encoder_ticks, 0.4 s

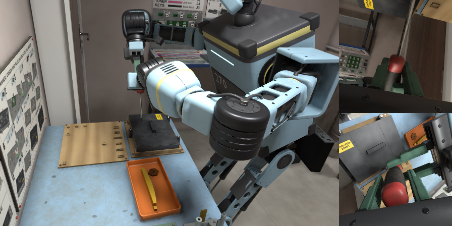R joints 109 41 -71 116 -79 75 -91, 435 -61 1065, 2 53 -85, 22 83 52, 44. L joints 113 36 -90 114 -73 37 157, 431 -41 1044, -1 -82 -57, 100 -3 1, 26. Torso joints 432. Base. Camera 599 758 1399, -30 -82 -48, -95 29 9
3290,2512,1243,3369,1147,2901,1007,44,3339,2459,1022,3350,1219,2464,3838,26,432,0,0,2048

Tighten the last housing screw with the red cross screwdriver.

3281,2510,1255,3371,1146,2907,883,44,3339,2460,1022,3350,1219,2464,3838,0,432,0,0,2048
